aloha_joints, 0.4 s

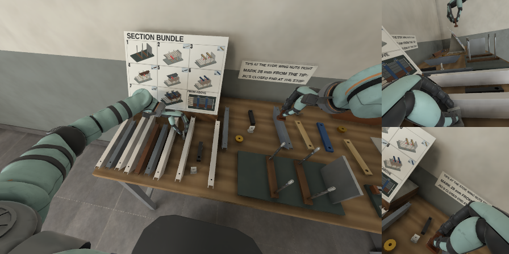R joints 86 82 -74 127 81 -68 101, 481 -187 224, 5 24 -97, 100 -2 5, 0, tips 13 33 104, 17 45 106, 4 46 104. L joints 50 45 -48 67 148 -80 -21, 490 137 38, -47 -45 -76, -49 85 -20, 8, tips 13 -29 105, 17 -50 105, 4 -49 105. Torso joints 267. Base. Head 12 46. Camera 124 16 548, 61 14 -78, 20 -98 -2
[0.881, 0.778, -0.845, 1.174, 2.592, -1.388, -0.374, 0.10, 0.013, -0.029, 0.105, 0.017, -0.050, 0.105, 0.004, -0.049, 0.105, 1.501, 1.427, -1.287, 2.225, 1.418, -1.189, 1.764, 0.00, 0.013, 0.033, 0.104, 0.017, 0.045, 0.106, 0.004, 0.046, 0.104, 0.267, 0.000, 0.000, 0.000, 0.201, 0.800]

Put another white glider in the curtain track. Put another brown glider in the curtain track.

[0.869, 0.777, -0.844, 1.181, 2.585, -1.381, -0.381, 0.11, 0.013, -0.029, 0.104, 0.017, -0.050, 0.105, 0.003, -0.050, 0.105, 1.501, 1.427, -1.287, 2.225, 1.418, -1.189, 1.764, 0.01, 0.016, 0.043, 0.101, 0.016, 0.035, 0.102, 0.003, 0.044, 0.103, 0.267, 0.000, 0.000, 0.000, 0.204, 0.799]
